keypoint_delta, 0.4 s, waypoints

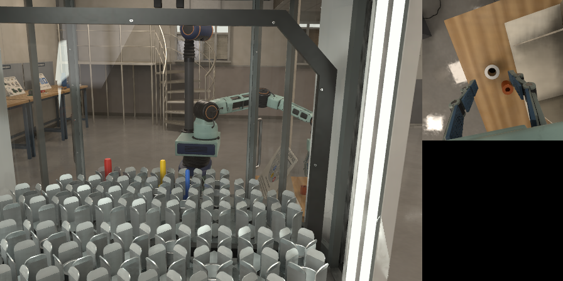R 567 628 1895, -1 100 -7, -100 0 7, 76. Base. Camera 779, 0 23 97, 100 -2 0

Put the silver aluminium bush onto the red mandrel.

R502598501503499500503501498 B500500500
